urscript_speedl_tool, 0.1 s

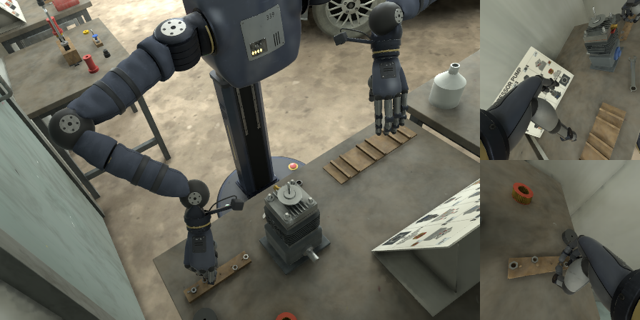R -208 866 405, 0 100 0, -3 0 -100, 3, tips 18 34 106, 18 58 108, 6 45 65, -10 43 57, -22 41 52. L 243 642 685, 0 100 0, 6 0 100, 96, tips 15 14 122, 21 -109 123, 4 -109 124, -13 -109 121, -28 -107 100. Base. Camera 894, -12 74 66, 99 16 0

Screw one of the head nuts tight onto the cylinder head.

speedl(in_tool([0.006, -0.008, -0.049, 0.00, 0.00, 0.00]), a=5) # right
rq_move(255) # right
set_thumb([0.000, 0.000, 0.000]) # right
set_index([0.000, 0.000, 0.000]) # right
set_middle([0.000, 0.000, 0.000]) # right
set_ring([0.000, 0.000, 0.000]) # right
set_little([0.000, 0.000, 0.000]) # right
speedl(in_tool([0.000, 0.000, 0.000, 0.00, 0.00, 0.00]), a=5) # left
rq_move(0) # left
set_thumb([0.000, 0.000, 0.000]) # left
set_index([0.000, 0.000, 0.000]) # left
set_middle([0.000, 0.000, 0.000]) # left
set_ring([0.000, 0.000, 0.000]) # left
set_little([0.000, 0.000, 0.000]) # left
set_base([0.000, 0.000, 0.00])
